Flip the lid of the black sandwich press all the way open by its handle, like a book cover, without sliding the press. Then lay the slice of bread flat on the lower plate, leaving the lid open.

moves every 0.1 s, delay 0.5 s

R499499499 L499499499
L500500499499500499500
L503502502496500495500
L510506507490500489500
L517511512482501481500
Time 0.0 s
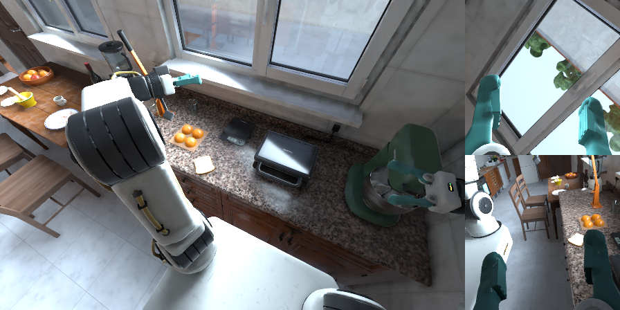C553 R585592302409512539538490592072e615638226 L474577379588508547454540579072e465546290

L525516516474501473500
L532522520465502466500
L539529522456503459500
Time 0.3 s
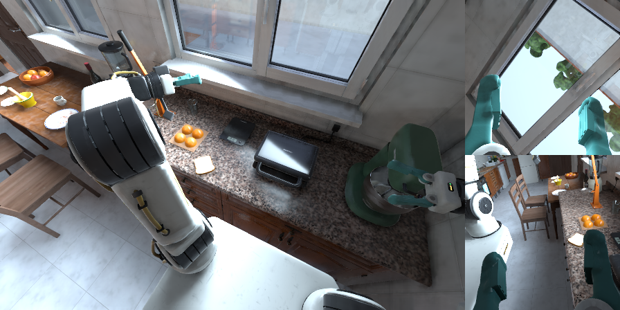C553 R585592303409512539538490592072e615638226 L474577379588508547454540579072e465546290

L543536521448504454500
L545545520440506449500
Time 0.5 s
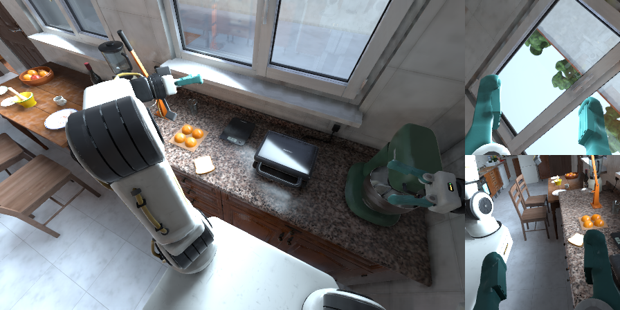C553 R585592303409512539538490592072e615638226 L475578381588505547457548576072e464546292

L545555518433507445500
L543567515428507442500
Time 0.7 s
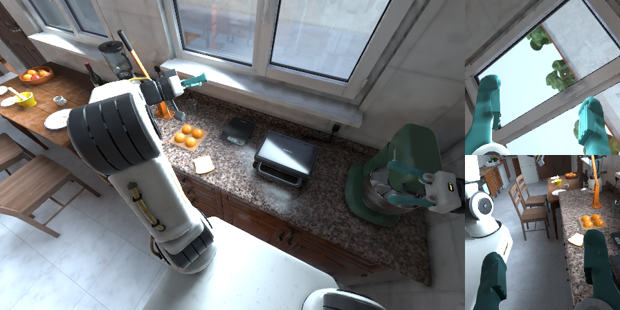C553 R585592303409512539538490592072e615638226 L480581384589498546467566568072e462547295

L540579510426505441500
L536589502426502442500e495550548
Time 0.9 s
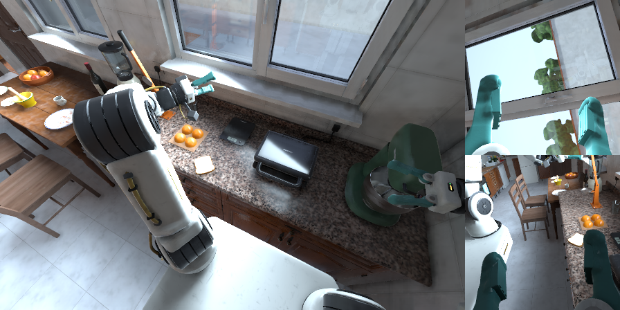C553 R585592303409512539538490592072e615638226 L487587388588487546489588546072e460549301

L532595492428499445500e501553543
L531597480431497448500e506554538
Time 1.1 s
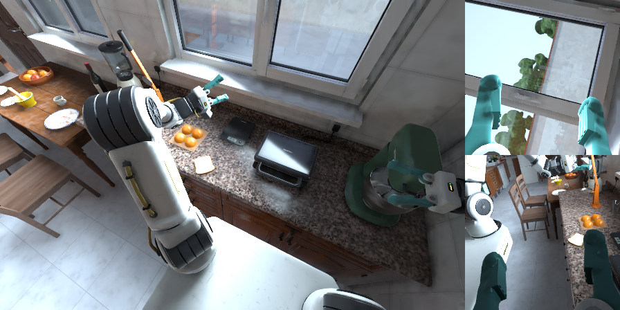C553 R585592302409512539538490592072e615638226 L496595392584477549522597509072e457553309

L532597468434494452500e509555532
L531592458438492457500e511554525
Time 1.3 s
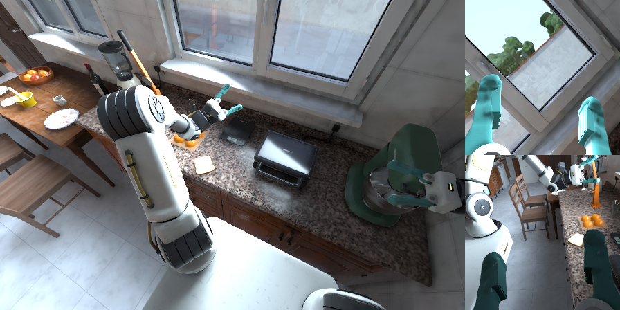C553 R585592302409512539538490592072e615638226 L507611397574471560562564455072e454565324

L528584450444490463500e514551519
L524572448451489470500e514542514
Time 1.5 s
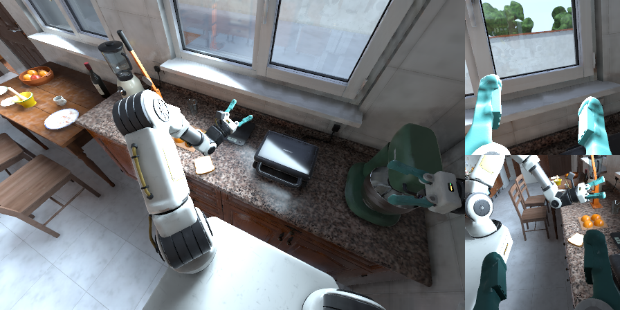C553 R585592302409512539538490592072e615638226 L514629397565477572576508435072e454575332

L519559450458489477500e513536509
L515546455466491482500e511531505
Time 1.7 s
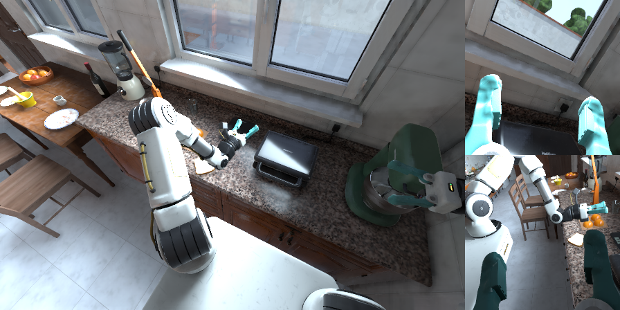C553 R585592302409512539538490592072e615638225 L520648393558491581570454445072e455586339

L510532464475493488500e507521503
L506519477484495493500e505511502
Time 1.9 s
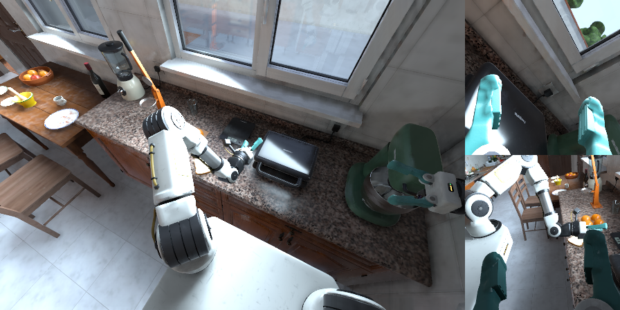C553 R585592302409512539538490592072e615638226 L525662387554505584558425467072e456592341

L502509489492498497500
L500503496
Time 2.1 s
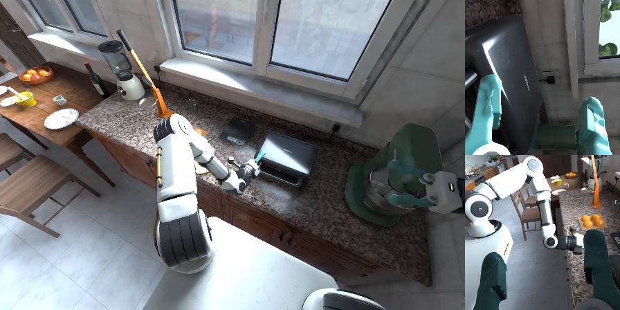C553 R585592302409512539538490592072e614638226 L531680374550526583537407507072e460605345

hold
L499498500500500500500
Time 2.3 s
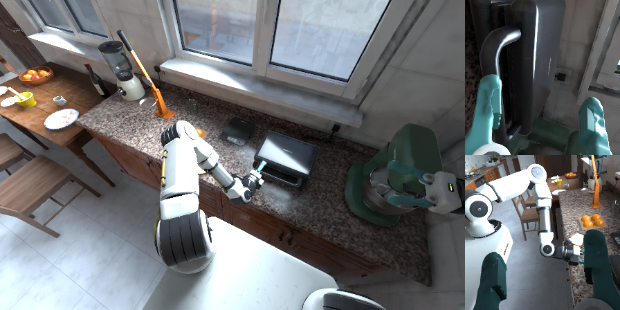C553 R585592302409512539538490592072e614638226 L533686368549536580527407525072e461608346

hold
L499502502500500500474
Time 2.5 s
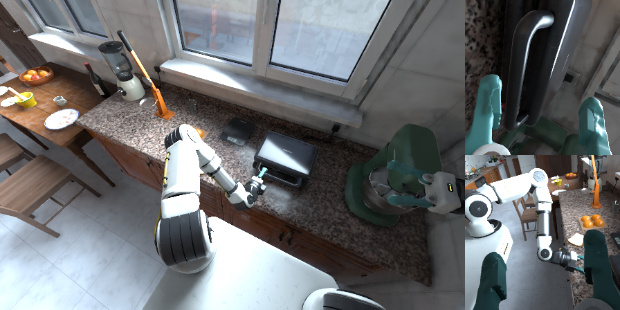C553 R585592302409512539538490592072e614638226 L535692363548542577521409537072e462612346

L501511508
L503519514
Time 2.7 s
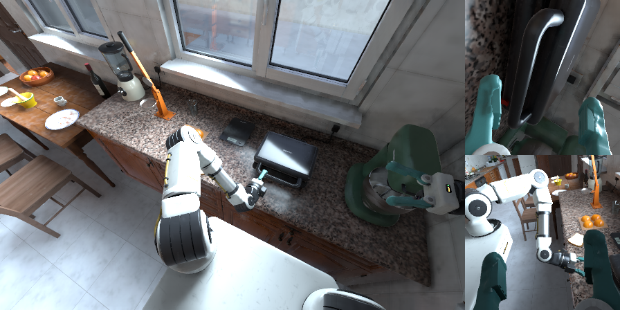C553 R585593302409512539538490592072e614638226 L535693362548544576520410539072e462612346

L504521516
L504519516
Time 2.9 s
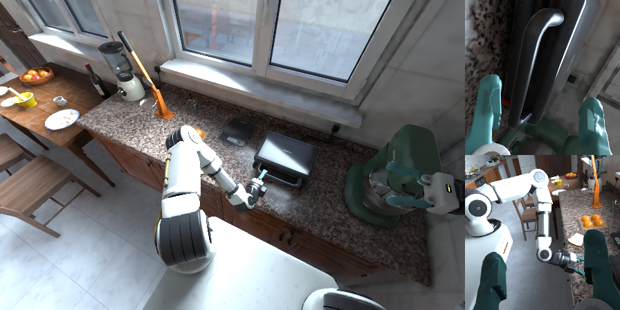C553 R585593302409512539538490592072e614638226 L535693362548544576520410539072e462612346

L505515515500500500500
L507511515
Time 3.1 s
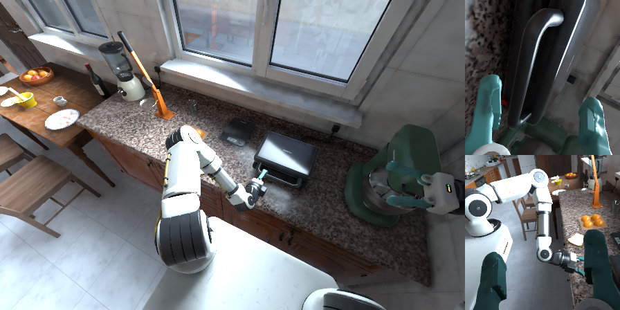C553 R585593302409512539538490592072e614638226 L535693362548544576520410539072e462612346

L507508513
L507507512
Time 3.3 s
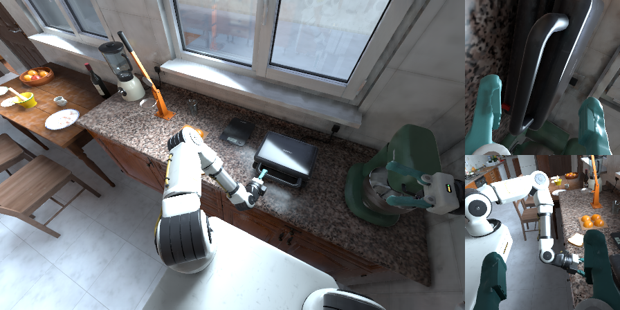C553 R585593302409512539538490592072e614638226 L536698366548544576520410539062e464616346

L506506511
L505505509
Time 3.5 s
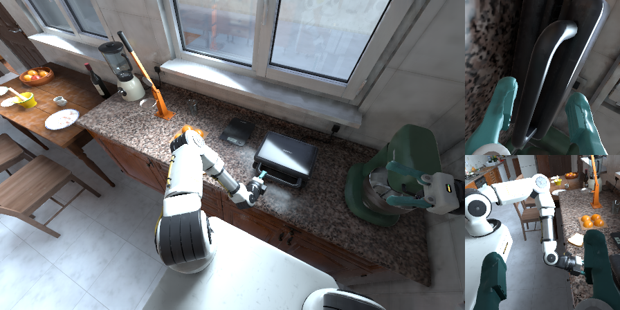C553 R585593302409512539538490592072e614638225 L537702369548544576520410539046e466619346

hold
hold
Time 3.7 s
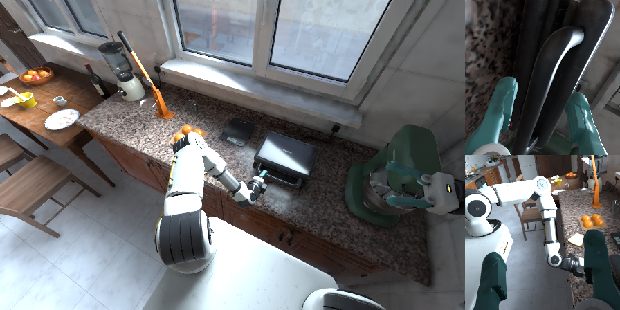C553 R585593302409512539538490592072e614638225 L539704372548544576520410539046e467620346

hold
hold
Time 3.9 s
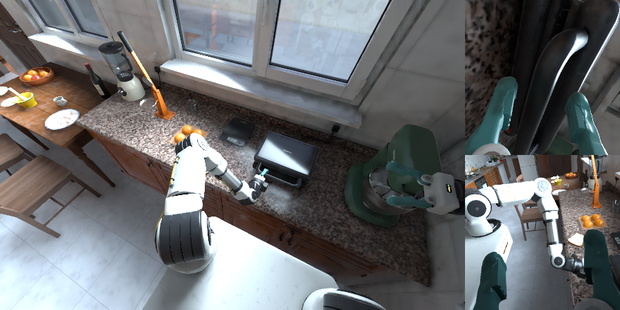C553 R585593302409512539538490592072e614638226 L541706375548544576520410539046e468621346

L499499500
L498498500
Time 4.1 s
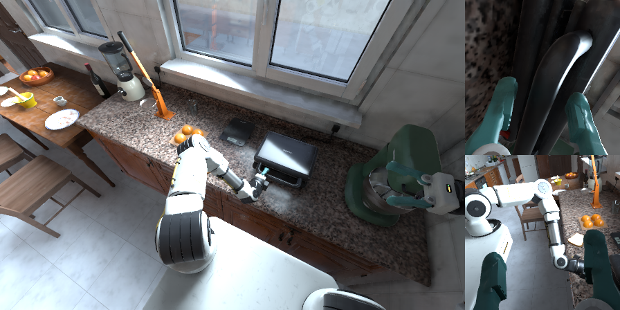C553 R585593302409512539538490592072e614638225 L541706376548544576520410539046e469622346

hold
hold
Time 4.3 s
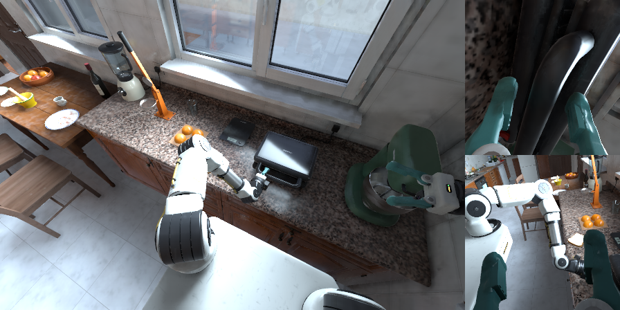C553 R585593302409512539538490592072e614638225 L542707376548544576520410539046e469622346

L499499499
hold
hold
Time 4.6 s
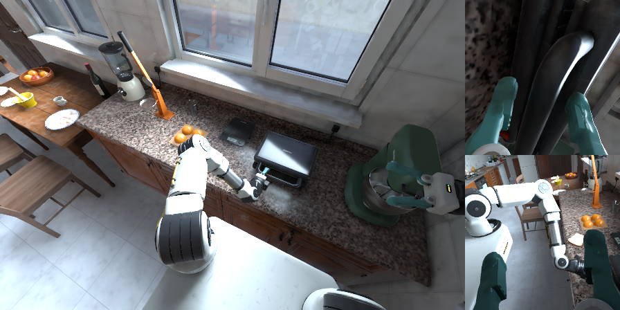C553 R585593302409512539538490592072e614638226 L542707377548544576520410539046e469622346

L499500499500500500460
L499499499500500500460
L499493499501500500460
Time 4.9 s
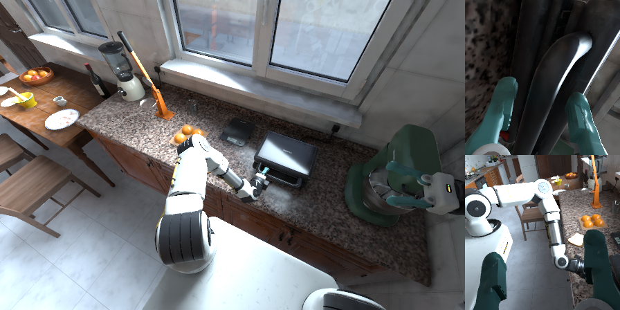C553 R585593302409512539538490592072e614638226 L541706376548544576520410539046e469621346

L500484501
L501475503502500499500
L502467505503500498465
L504458510504500497500
L506452514505500497500
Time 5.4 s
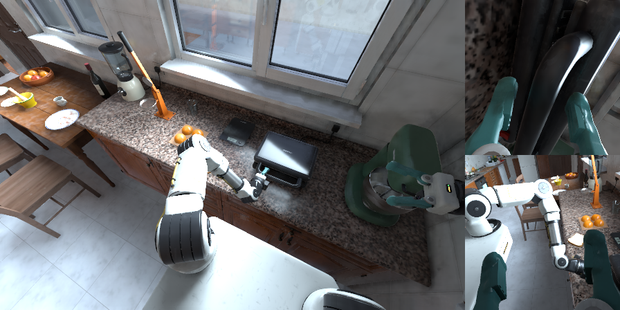C553 R585593302409512539538490592072e614638225 L541706376548544576520410539046e469621346

L509447519506500497500
L511447523505499497500
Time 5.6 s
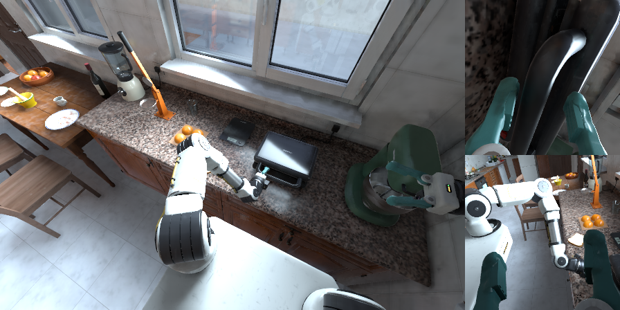C553 R585593302409512539538490592072e614638225 L541704376548544576520410539035e468620346

L513448526505499497500
L513449528505500497500
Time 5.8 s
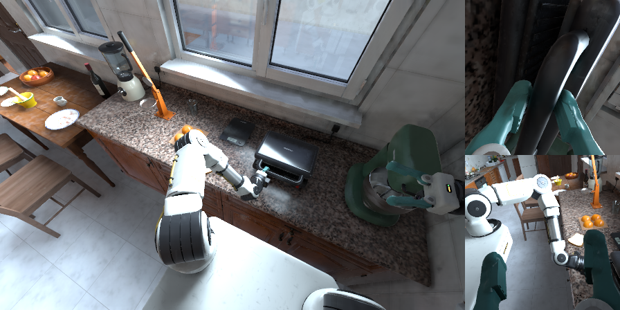C553 R585593302409512539538490592072e614638225 L542698377548542577520409538020e467616347

L515451531505500497500
L516455533505500497500
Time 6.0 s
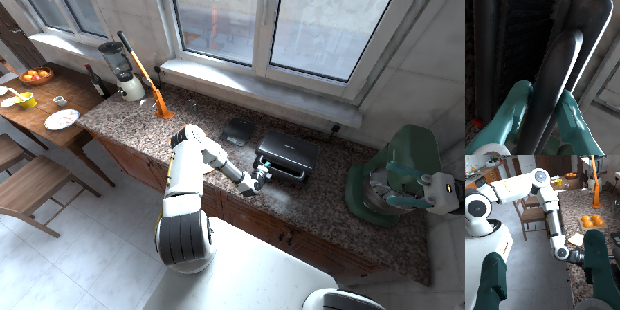C553 R585593302409512539538490592072e614638226 L543687380549539578518408535019e466606346

L517458535505500498500
L518461538505500498500
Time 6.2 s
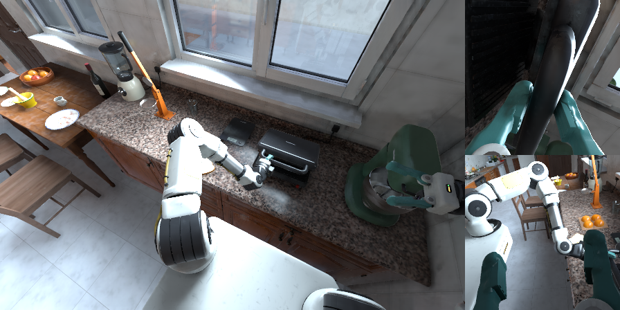C553 R585593302409512539538490592072e614638226 L546677385549536579516407532016e466600346

L519464540505500497500
L520467541505499497500
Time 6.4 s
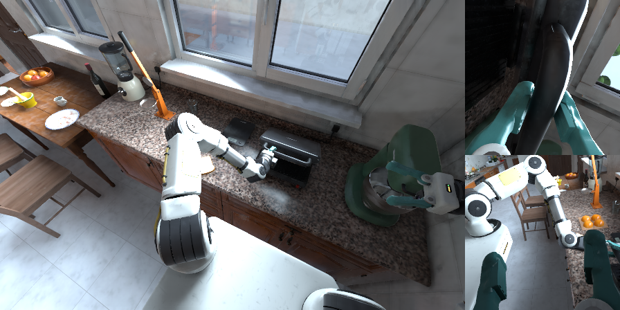C553 R585593302409512539538490592072e614638226 L548670389550533580515406530015e466597345

L521471543505499497500
L521474544505500497500
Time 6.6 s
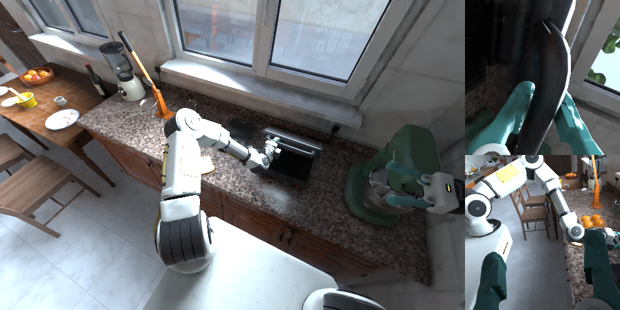C553 R585593303409512539538490592072e614638226 L551662395550530581514405527015e467593345

L521478544505500497500
L521481545505500497500
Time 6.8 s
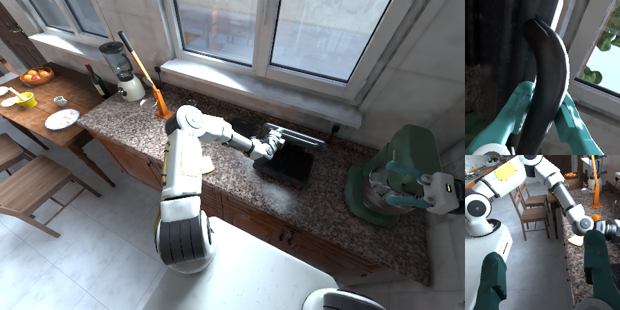C553 R585593303409512539538490592072e615638226 L556652404551527582513404524013e471590344

L520485542505499497500
L518489537505499497500
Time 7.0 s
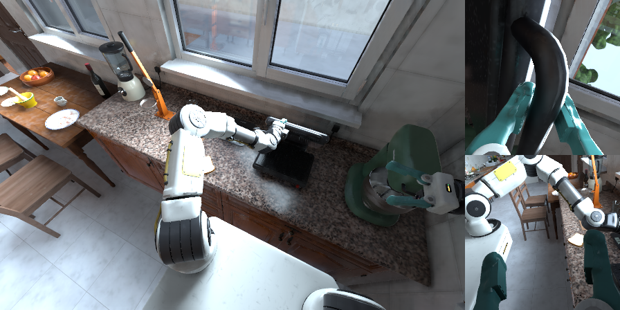C553 R585593303409512539538490592072e614638226 L560646413551524582511403521013e474591344

L515492531504499497500
L512495525503499498500
